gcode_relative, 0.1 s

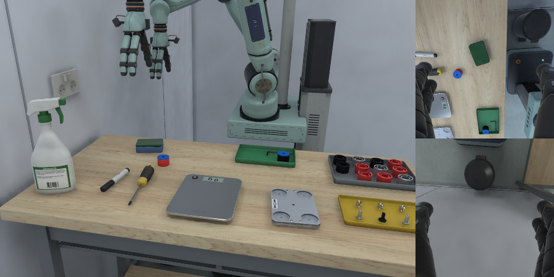R 527 71 210, 0 0 -100, 0 100 0, 152, tips 0 -92 177, 15 90 178, -15 90 178. L 462 486 303, 0 0 -100, 0 -100 0, 152, tips 0 92 177, 15 -91 178, -15 -91 178. Camera -28 1621 496, 20 -91 -36, -98 -21 0

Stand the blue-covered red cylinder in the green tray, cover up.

T1 G91 G1 X0.0 Y0.0 Z-5.0
T2 G91 G1 X0.0 Y0.0 Z-5.0
